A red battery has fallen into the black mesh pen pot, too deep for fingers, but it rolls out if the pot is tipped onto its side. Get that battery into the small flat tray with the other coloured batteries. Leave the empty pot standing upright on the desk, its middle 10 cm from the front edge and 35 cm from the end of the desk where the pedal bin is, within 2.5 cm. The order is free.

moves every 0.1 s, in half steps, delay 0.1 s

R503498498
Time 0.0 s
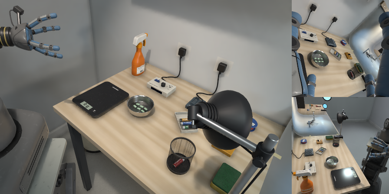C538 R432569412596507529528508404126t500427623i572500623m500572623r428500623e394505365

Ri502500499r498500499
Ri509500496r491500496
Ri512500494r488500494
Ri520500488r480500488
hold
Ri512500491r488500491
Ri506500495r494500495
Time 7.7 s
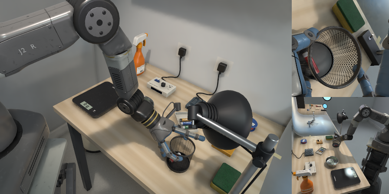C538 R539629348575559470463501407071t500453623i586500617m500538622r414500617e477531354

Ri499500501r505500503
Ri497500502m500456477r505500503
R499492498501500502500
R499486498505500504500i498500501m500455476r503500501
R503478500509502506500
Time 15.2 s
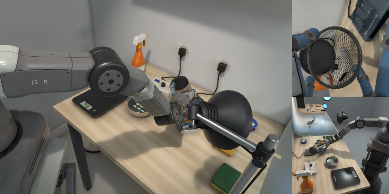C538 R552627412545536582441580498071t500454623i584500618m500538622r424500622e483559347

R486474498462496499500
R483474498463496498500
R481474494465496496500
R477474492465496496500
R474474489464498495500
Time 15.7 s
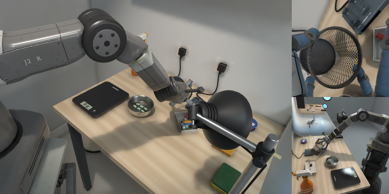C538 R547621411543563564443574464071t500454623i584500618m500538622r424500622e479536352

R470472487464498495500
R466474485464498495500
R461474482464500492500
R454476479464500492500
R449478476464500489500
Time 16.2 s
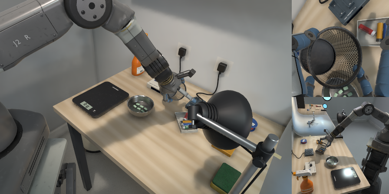C538 R539616407547578542448563442071t500454623i584500618m500538622r424500622e473524355

R444480472464498489500
R434484469464498489500
R428488464466498488500
R423494460466496488500
R419500458465494486500
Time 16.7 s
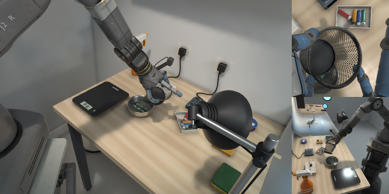C538 R522611398555582516456545423071t500454623i584500618m500538622r424500622e461511359

R419506456466494485500
R418512454466492485500
R421520452468492487500
R426526451469490486500
R436530455470488483500
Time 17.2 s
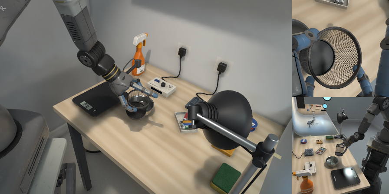C538 R501614386566575496468524408071t500454623i584500618m500538622r424500622e450507365

R448532461470488483500
R464534469474490485500
R477532480478490487500
R487530490482492489500
R495526494488494491500
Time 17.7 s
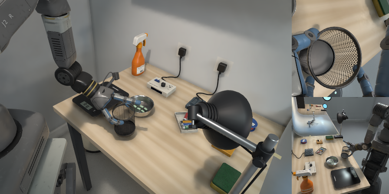C538 R490622378577562487480504402071t500454623i584500618m500538622r424500622e443518376

R499522496494496495500
R500520497
R500516500
R500512500
hold
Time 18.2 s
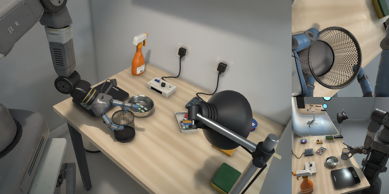C538 R490628377580558486483500402071t500454623i584500618m500538622r424500621e442526380

hold
hold
Rt500517498m500474492r501500501
Rt500499500m500499500r501500500
R499504498t500498500m500502500r501500500
Rt500496500m500504500r501500500
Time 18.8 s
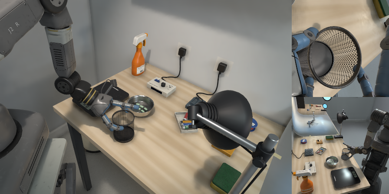C538 R490629377580559486483500401075t500451623i584500618m500540623r422500620e442527381

Rt500491500i503500498m500514500r495500498
Rt500483500i505500496m500523500r491500495
Rt500487500i510500493m500518500r486500491
Rt500497500i508500494m500510500r487500491
Rm500502500r490500493
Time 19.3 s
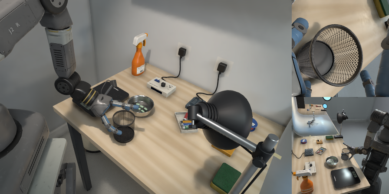C538 R490629377580559486483500401110t500436623i588500615m500560623r413500615e442527381

Rt500504500i504500497
R499496498t500501500i503500497r497500498
R496490498i503500497
R492480499t500495500i503500497m500505500
R487468500i502500498
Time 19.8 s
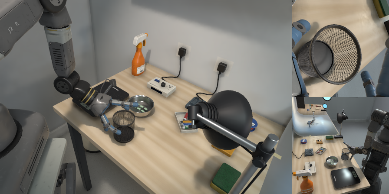C538 R489627377580559486483500401109t500439623i592500612m500561623r404500609e441525380

R483454500t500490500m500511500r499500499
R478440501i504500496m500509500
R478430501t500493500
R480426503t500497500
R484434502
